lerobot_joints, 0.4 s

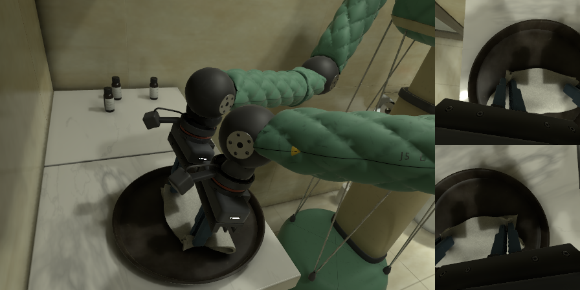R joints 28 -11 -23 71 -4 -87 23, 863 97 37, 26 2 -97, 5 -100 0, 5. L joints 56 39 -81 85 53 -64 45, 857 231 37, 26 -3 -97, -9 -100 0, 8. Torso joints 930. Camera 996 511 437, -38 -74 -56, -92 38 14
{"right_j1.pos": 28.5, "right_j2.pos": -11.0, "right_j3.pos": -23.2, "right_j4.pos": 71.4, "right_j5.pos": -3.7, "right_j6.pos": -87.2, "right_j7.pos": 22.7, "right_grip.pos": 5, "left_j1.pos": 56.0, "left_j2.pos": 39.3, "left_j3.pos": -80.5, "left_j4.pos": 84.8, "left_j5.pos": 53.4, "left_j6.pos": -64.2, "left_j7.pos": 45.5, "left_grip.pos": 7, "t1.pos": 930.3}

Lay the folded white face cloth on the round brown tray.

{"right_j1.pos": 27.9, "right_j2.pos": -10.8, "right_j3.pos": -23.3, "right_j4.pos": 71.0, "right_j5.pos": -3.7, "right_j6.pos": -86.4, "right_j7.pos": 22.7, "right_grip.pos": 18, "left_j1.pos": 55.1, "left_j2.pos": 39.4, "left_j3.pos": -80.5, "left_j4.pos": 84.4, "left_j5.pos": 53.0, "left_j6.pos": -63.3, "left_j7.pos": 45.3, "left_grip.pos": 21, "t1.pos": 930.3}
